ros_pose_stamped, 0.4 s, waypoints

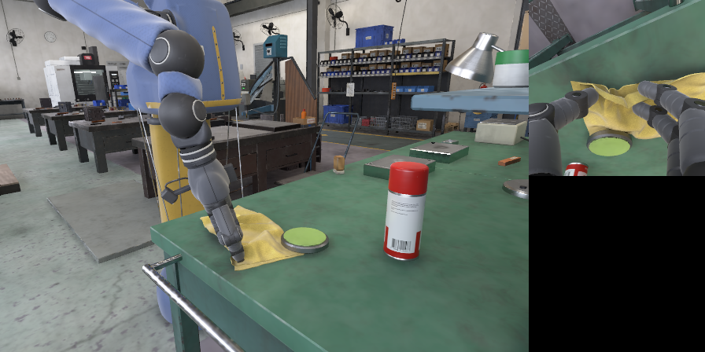R 938 -484 875, 9 27 -96, -90 43 4, 49, tips 0 -36 176, 15 37 177, -15 33 177. Camera 1411 -822 1175, -72 64 -28, 67 74 -3
pose: {position: {x: 0.9382, y: -0.4839, z: 0.8751}, orientation: {x: -0.524, y: 0.840, z: 0.092, w: 0.110}}
gripper: {position: 0.0488}
thumb: {thumb_x: 0.0000, thumb_y: -0.0362, thumb_z: 0.1758}
index: {index_x: 0.0152, index_y: 0.0372, index_z: 0.1772}
middle: {middle_x: -0.0152, middle_y: 0.0331, middle_z: 0.1771}

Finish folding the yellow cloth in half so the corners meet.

pose: {position: {x: 0.9402, y: -0.4858, z: 0.8781}, orientation: {x: -0.531, y: 0.833, z: 0.151, w: 0.049}}
gripper: {position: 0.0546}
thumb: {thumb_x: 0.0000, thumb_y: -0.0401, thumb_z: 0.1770}
index: {index_x: 0.0152, index_y: 0.0374, index_z: 0.1781}
middle: {middle_x: -0.0152, middle_y: 0.0381, middle_z: 0.1777}
